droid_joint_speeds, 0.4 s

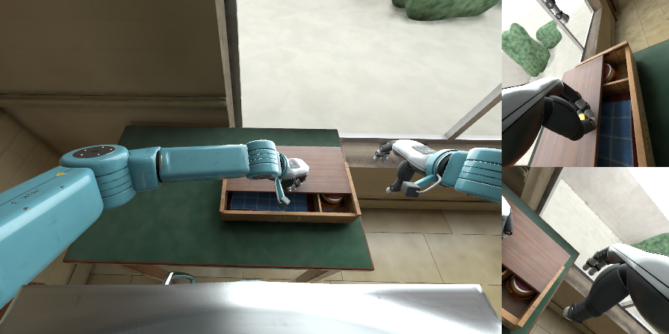R joints 73 85 -98 136 25 -54 76, 385 -329 1014, 9 0 -100, 100 -2 9, 74, tips 15 2 125, 22 92 126, 4 92 125. L joints 60 7 -91 87 38 -52 34, 402 -115 910, 0 0 -100, -56 83 0, 5, tips 18 -39 122, 21 -53 123, 5 -64 126. Torso joints 416. Base. Head 0 57. Camera 107 -1 1459, 55 0 -83, 0 -100 0

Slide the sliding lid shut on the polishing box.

[0.00, 0.00, 0.00, 0.00, 0.00, 0.00, 0.00, 0.22, 0.000, 0.000, 0.000, 0.000, 0.000, 0.000, 0.000, 0.000, 0.000, -0.06, 0.04, -0.02, 0.21, -0.15, -0.13, 0.16, 1.00, 0.000, -0.005, 0.001, 0.001, 0.004, 0.000, -0.001, 0.005, -0.002, 0.000, 0.000, 0.000, 0.000, 0.00, 0.00]
